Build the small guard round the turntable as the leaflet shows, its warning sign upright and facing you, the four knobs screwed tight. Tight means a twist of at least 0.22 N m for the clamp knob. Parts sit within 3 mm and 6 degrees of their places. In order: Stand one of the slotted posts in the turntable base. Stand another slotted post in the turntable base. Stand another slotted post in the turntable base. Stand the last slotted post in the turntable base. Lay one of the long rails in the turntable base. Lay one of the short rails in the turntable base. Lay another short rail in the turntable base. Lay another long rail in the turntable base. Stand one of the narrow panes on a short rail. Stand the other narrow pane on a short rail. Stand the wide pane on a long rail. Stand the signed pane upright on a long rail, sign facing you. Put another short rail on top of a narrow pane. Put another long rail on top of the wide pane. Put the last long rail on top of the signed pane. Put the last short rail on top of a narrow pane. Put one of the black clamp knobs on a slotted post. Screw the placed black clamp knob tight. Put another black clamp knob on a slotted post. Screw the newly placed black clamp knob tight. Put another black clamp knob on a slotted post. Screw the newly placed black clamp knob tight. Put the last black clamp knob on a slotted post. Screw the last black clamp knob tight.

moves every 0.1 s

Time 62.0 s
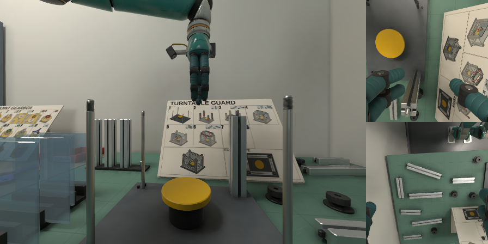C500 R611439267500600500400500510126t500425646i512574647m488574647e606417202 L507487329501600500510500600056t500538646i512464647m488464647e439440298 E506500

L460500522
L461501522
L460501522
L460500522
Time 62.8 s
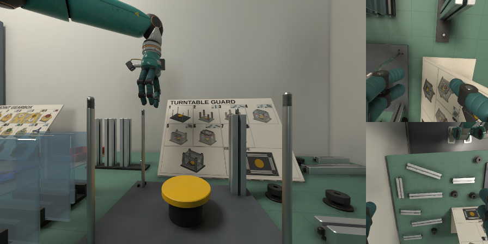C500 R612438267500600500400500510126t500425646i512574647m488574647e606417202 L472486349501600500510500600056t500538646i512464647m488464647e420443297 E506500

L460499520
L460502520
L461503519
L463504518
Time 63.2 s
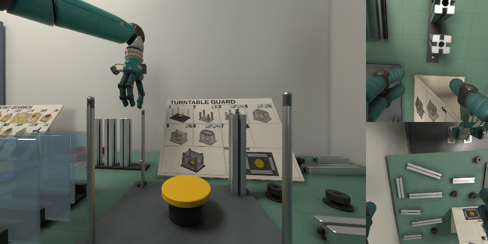C499 R613434267500600500400500510126t500425646i512574647m488574647e607413202 L456483357501600500510500600056t500538646i512464647m488464647e416441296 E506500

L472513514500500501500
L482524510
L492532505
L498535501
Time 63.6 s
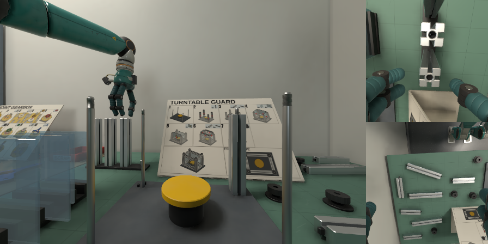C499 R613434267500600500400500510126t500425646i512574647m488574647e607413202 L447490362500600500510500600056t500538646i512464647m488464647e412446297 E506500

L500532499
L500527500
L500521500
L500516500
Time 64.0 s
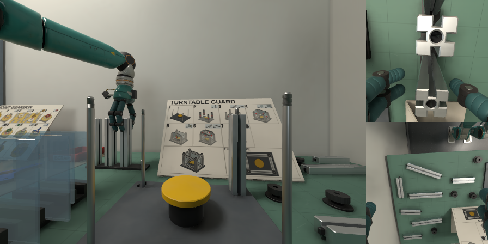C499 R613434267500600500400500510126t500425646i512574647m488574647e607413202 L447504361500600500510500600056t500538646i512464647m488464647e410451297 E506500

L500508500
L500503500
hold
hold
Lt500495500i500505500m500505500
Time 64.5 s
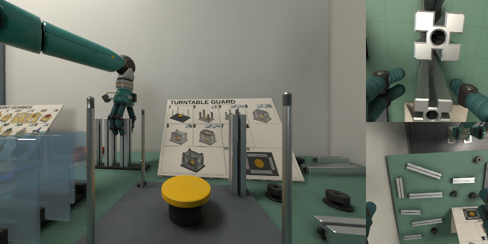C499 R613434267500600500400500510126t500425646i512574647m488574647e607413202 L447507362500600500510500600056t500538646i512464647m488464647e409452297 E506500

hold
Lt500495500i500505500m500505500
Lt500495500i500505500m500505500
Lt500495500i500505500m500506500
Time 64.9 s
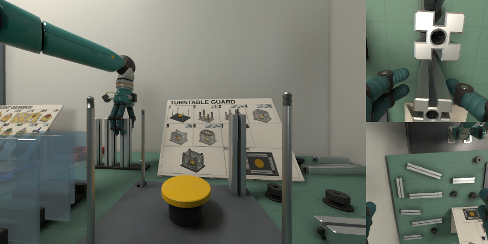C499 R613434267500600500400500510126t500425646i512574647m488574647e607413202 L447507362500600500510500600044t500531646i512470647m488470647e409452297 E506500

Lt500495500i500505500m500506500
Lt500494500i500505500m500506500
Lt500494500i500505500m500506500
Lt500494500i500505500m500506500
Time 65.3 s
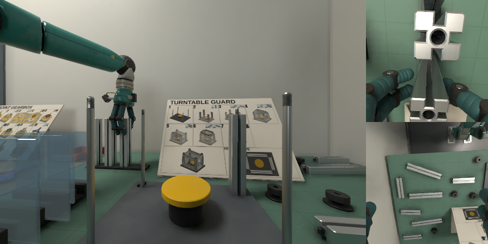C499 R613434267500600500400500510126t500425646i512574647m488574647e607413202 L447507362500600500510500600032t500525646i512475647m488477647e409452297 E506500

Lt500494500i500505500m500506500
Lt500497500i500505500m500506500
Lt500500499i500506500m500501500
Lt500490496i500506498m500508497
